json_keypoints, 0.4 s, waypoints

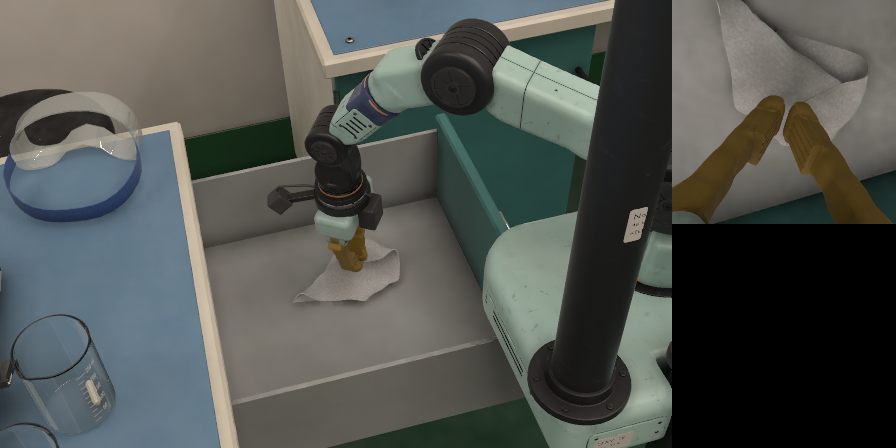R 311 265 51, 7 -6 -100, 81 -57 9, 3. Camera -449 408 889, 70 -11 -71, -23 -97 -7
{"arm": {"points": [303.1, 272.5, 170.1, 302.0, 271.5, 49.5, 320.4, 258.5, 51.6]}}

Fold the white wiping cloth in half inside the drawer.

{"arm": {"points": [302.5, 273.9, 165.2, 300.1, 274.5, 44.5, 321.5, 259.4, 46.8]}}
